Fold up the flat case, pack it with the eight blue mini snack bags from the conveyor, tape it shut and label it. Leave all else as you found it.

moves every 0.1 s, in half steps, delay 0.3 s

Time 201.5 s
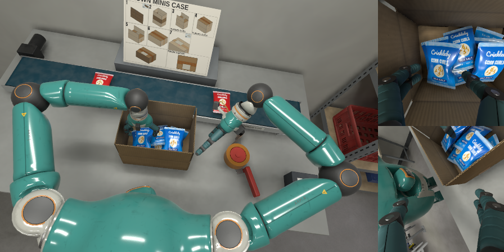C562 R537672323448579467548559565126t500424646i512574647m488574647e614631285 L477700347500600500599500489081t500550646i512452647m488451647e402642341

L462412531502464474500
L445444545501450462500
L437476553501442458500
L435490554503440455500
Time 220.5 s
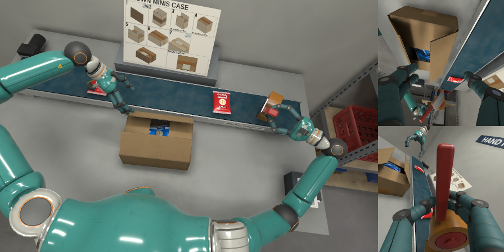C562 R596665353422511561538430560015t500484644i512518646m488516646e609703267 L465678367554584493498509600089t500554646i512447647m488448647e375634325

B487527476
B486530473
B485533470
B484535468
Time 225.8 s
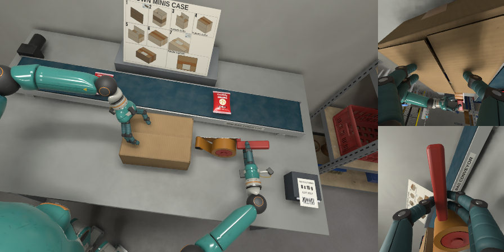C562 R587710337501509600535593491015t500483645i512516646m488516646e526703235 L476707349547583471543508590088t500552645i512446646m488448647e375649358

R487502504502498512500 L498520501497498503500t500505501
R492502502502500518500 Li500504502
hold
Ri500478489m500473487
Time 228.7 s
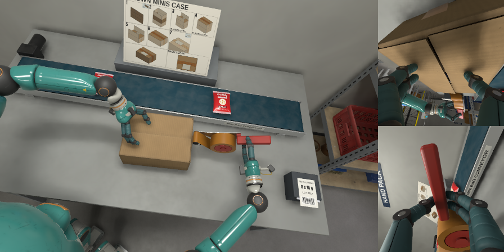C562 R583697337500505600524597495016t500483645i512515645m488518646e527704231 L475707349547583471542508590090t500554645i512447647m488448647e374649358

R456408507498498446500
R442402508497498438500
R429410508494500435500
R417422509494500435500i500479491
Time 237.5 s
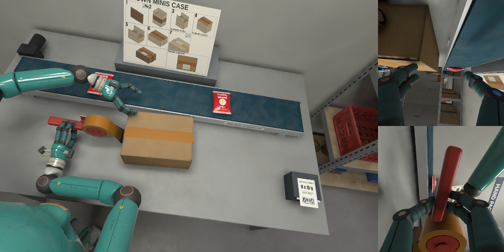C562 R406713353513499599490400500017t500482645i512519646m488513645e471702280 L466708384585551487514503599090t500554645i512447647m488448647e351667358

R528440502501502516500e529486506
R534440500503502516500e530484503
R535444499502502514500e532486502
R535448499503500516500e532490501
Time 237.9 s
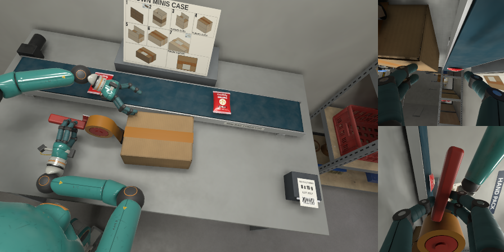C562 R409706353513500599500400500017t500482645i512519646m488513645e473702280 L466708384585551487514503599090t500554645i512447646m488448647e351667358

R521456493507498521500m500484493e523500495
R505454484512494530500e514506491
R504434472514488538500e520504491
R509408468515486541500e525498494 L499524496
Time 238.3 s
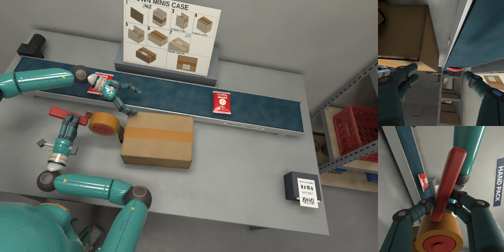C562 R415694352512499599520402497017t500482645i512519646m488513645e481700280 L466708384585551487514503599090t500554645i512447646m488448647e351667358

R525390480513492540500e519488500 L499506496
R536384495506498538500e509480510 L496486499
R539382511498504532500e495468523 L487454511i500501501
R531388519494506527500e479458532 L480428523i500500501
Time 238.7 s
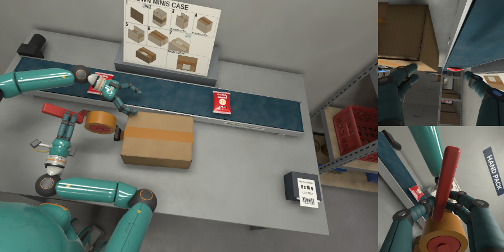C562 R417676346506493600550414491017t500482645i512518646m488513645e485701278 L466708384584552487514503599090t500554645i512448647m488448647e351667358

R522410518493506519500e475458529 L477434526i500499500
R515440514493506511500e479466521 L480456523
R507470508e487480512 L489478512
R501490504500502500500t500531483m500484493e497494505 L497494503
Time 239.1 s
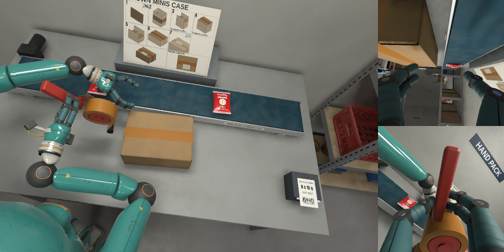C562 R424654349510497600567426491016t500482645i512518646m488513645e483695282 L463697387584553488514500599089t500554645i512448647m488448647e349661358

R500500500500500500500
hold
hold
hold
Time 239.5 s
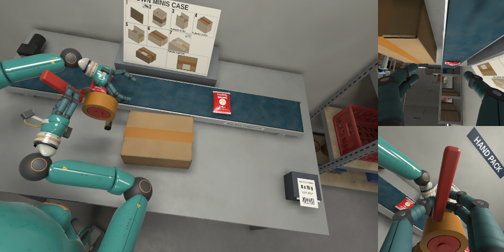C562 R426649350512500599570429492016t500482645i512518646m488513645e480691286 L461693390584553488514500599090t500554645i512447647m488448647e348659358

hold
hold
L500504500
hold
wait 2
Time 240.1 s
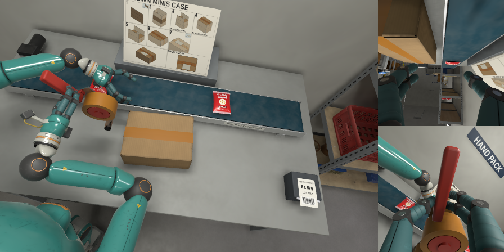C562 R426649350512500599570429492016t500482645i512518646m488513645e480691285 L461693390584553488514500599090t500554645i512447647m488448647e348659358

hold
B501497502
B502492504
Rm500485494 B503488507
L503500497 B505484509
B506480511
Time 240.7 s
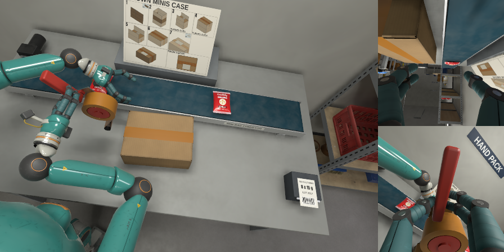C562 R426649350511501599570429493016t500482645i512518646m488513645e481691285 L461693390584553488514500599090t500554645i512447647m488448647e349659357

B507476513
B508473514
B509471516
B510469517
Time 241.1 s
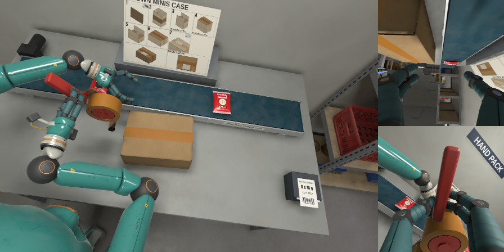C562 R430649349508501600570429495016t500482645i512518646m488513645e485691286 L464693389584553491511500599090t500554645i512447647m488448647e352659354

B510467519
B511465520
B511463520
B511463520
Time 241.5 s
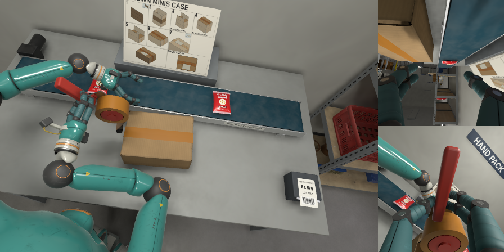C562 R438649346503501600570429499016t500482645i512518646m488513645e498691286 L470693388585553495505500600090t500554645i512447647m488448647e360659346

B512462521
B512462521
B511463521
B511464520
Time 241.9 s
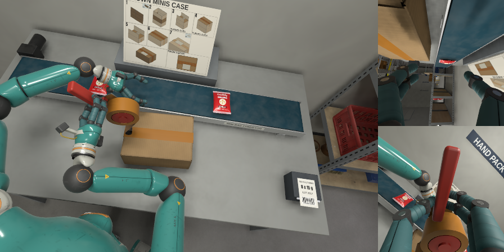C562 R447649343496500600570429503016t500482645i512518646m488513645e511691288 L476693388585553501499500600090t500554645i512447647m488448647e370659339

B511466519
B510468518
B509470517
B508472515
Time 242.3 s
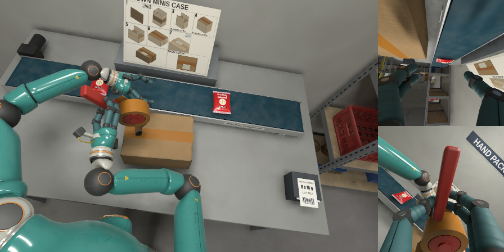C562 R456649342491500600570429507016t500482645i512518646m488513645e521691289 L482693388585553505494500600090t500554645i512447647m488448647e377659334

B507475514
B506479512
B505482510
Ri500472486m500485495 B504486508
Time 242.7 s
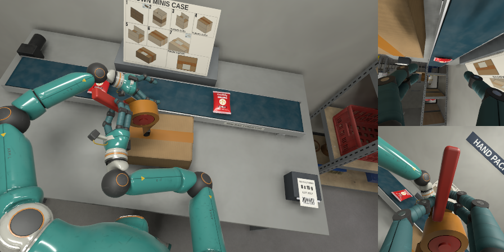C562 R463649341486500599569429510016t500482645i512518646m488513645e531691292 L487693388584553510489500599090t500554645i512447647m488448647e385659329

B503490505
B502494503
hold
hold
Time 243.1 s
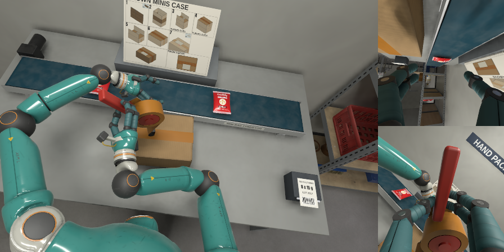C562 R467649340483500599569429512016t500482645i512518646m488514646e538691293 L490693388584553512486500599090t500554645i512447647m488448647e391659325

R523508507496500495500 L487494485498502515500t500498500m500501500
R556518518489502491500 L476490470498504532500t500489500i500509500m500509500
R589526529483502486500e572508494 L462484453496506547500t500488500i500511500m500511500
R608534535480502483500e591508488 L452484440495506563500t500490500i500511500m500511500
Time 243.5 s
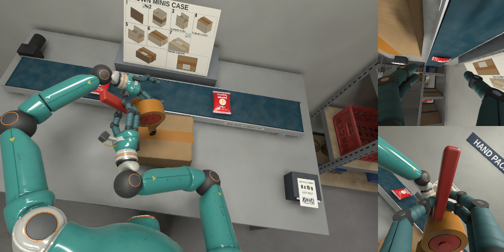C562 R469650341483502598568428513016t500482645i512518646m488513646e540691293 L489693387582557511486500599090t500554645i512447647m488448647e391657325

R619538538478504482500e597506482 L444480436493506571500t500495500i500511500m500510500
R621538537478504482500e595504476 L442480435494508573500t500496500i500505500m500505500
R620536529480502483500e597504467 L445482438493508571500t500496500i500505500m500504500
R624534520481498485500e600504458 L450484442493506565500t500496500
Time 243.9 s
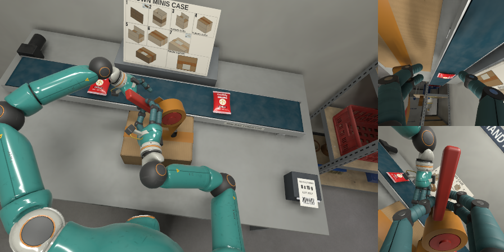C562 R488656347485516598562425522016t500483645i512518646m488514646e552693292 L480691377557582507490498599067t500543645i512458647m488458647e390645324

R628530508484496488500e606506444 L460488454495506552500i500503499m500503499
R630526493489494491500e607510427 L473492469497504537500t500492499i500508499m500508499
R626520475496492495500e607514406 L488494483498502520500t500499500i500500499m500501500
R625516463499488498500m500484493e606516385 Li500498500
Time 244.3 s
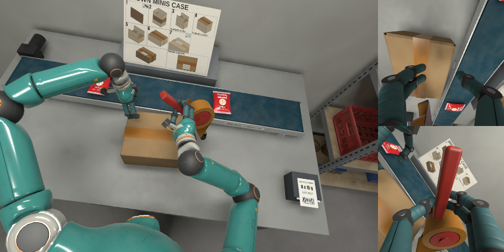C562 R519666353487534593553423535016t500483645i512518646m488514647e579695281 L467687363508600502496499600057t500538646i512464647m488464647e397631324

R624512448503484503500e599514362 L499502498
R619508437506484506500e585510343 Lm500498500
R615506432509482508500e567506332
R612502431511482507500e546500334
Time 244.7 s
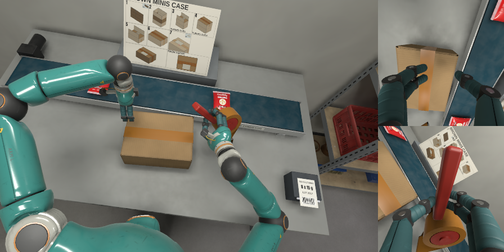C562 R542670346480535591550423540016t500483645i512518646m488514647e597698264 L465686361500600501496499600054t500536645i512465646m488466647e399630325

R614502430511482509500e523502348
R616502430511482509500e502510372
R615504432513482507500e483524407
R612514435511480503500e474534439
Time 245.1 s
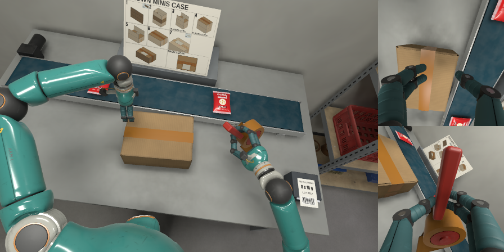C562 R570672329463527589549425543016t500483645i512518646m488514647e612700220 L465686361500600501496499600055t500537645i512464646m488464647e399630325

R588542447510476491500
R560574464505472475500
R529596485501470464500
R508606498501470458500
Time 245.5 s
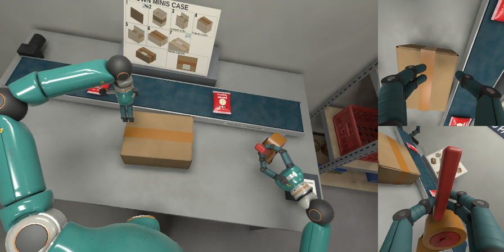C562 R591674316452520585546423545016t500483645i512519646m488514647e609704207 L465686361500600501496499600055t500537646i512464646m488464647e399630325

R501606502501472456500
R499600503500472454500
R501576502496470455500m500483492
R499554503489466459500
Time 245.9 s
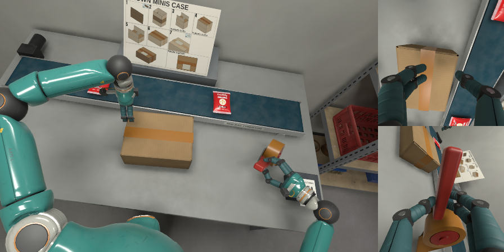C562 R596698313441536572509414551016t500483645i512518646m488514647e606708207 L465686361500600501496499600055t500537645i512464646m488464647e399630325

R499534504487466464500
R499524504487466466500
R499518504485466467500
R499518503485466467500
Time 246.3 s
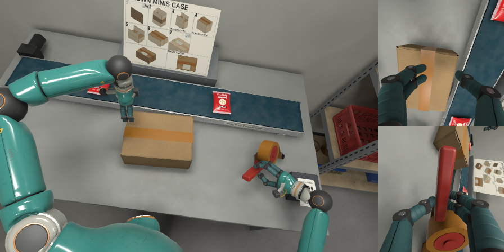C562 R596712313440559554470420553016t500484644i512518646m488515646e611702214 L465686361500600501496499600055t500537646i512464646m488464647e399630325

R499518503485464467500
R499518503485464467500
R499516504487464466500
R497516503490464468500t500528485m500481492
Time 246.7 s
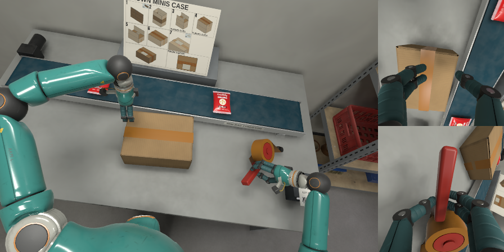C562 R596717313446578531438438549016t500484644i512518646m488515646e615693225 L465686361500600501496499600055t500537646i512464646m488464647e399630325

R496516501495464472500
R498516501501464477500
R498516501504464480500
R496516501507462481500
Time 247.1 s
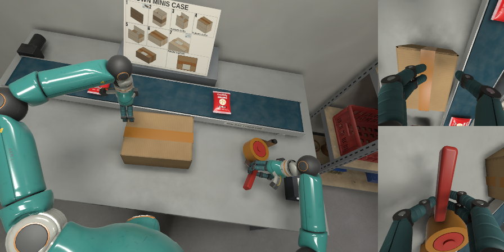C562 R596721313461591512414460533016t500484644i512519646m488515646e616688234 L465686361500600501496499600055t500537646i512464646m488464647e399630325

R496516501507462481500
R498516501504462480500
R498516501504462480500
R498516501507462481500
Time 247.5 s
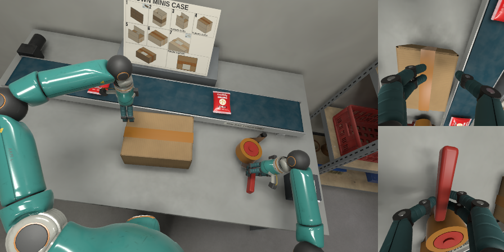C562 R596724313472596506404472509016t500484644i512519646m488515647e616687237 L465686361500600501496499600055t500537645i512464646m488464647e399630325

R498514501507462481500
R497514499504464480500
R496514499505468482500
R497512499504474486500
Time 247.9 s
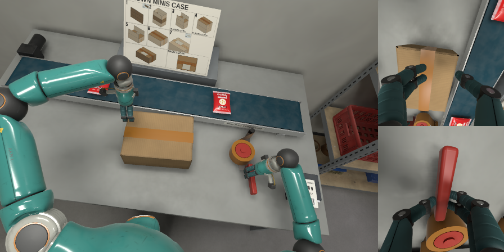C562 R596728313487599504403488481016t500484644i512519646m488515647e616686239 L465686361500600501496499600055t500537646i512464646m488464647e399630325

R499508498502486493500
R499504498499494498500
hold
hold
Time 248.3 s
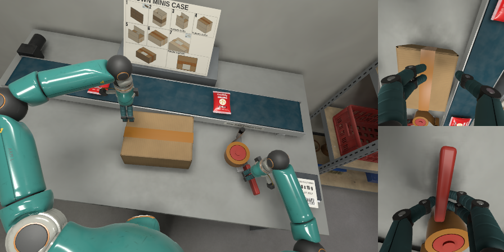C562 R596731314498600506408501460016t500483645i512518646m488515646e616686239 L465686361500600501496499600055t500537646i512464646m488464647e399630325

hold
hold
L500498500
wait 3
R500498500499500498500
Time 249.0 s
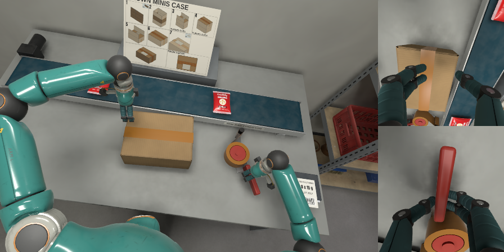C562 R596731313498600505409500459016t500483645i512518646m488514646e616686239 L465686361500600500496500600055t500537645i512464646m488464647e399630325

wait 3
R500498500499500498500
hold
hold
R500500500
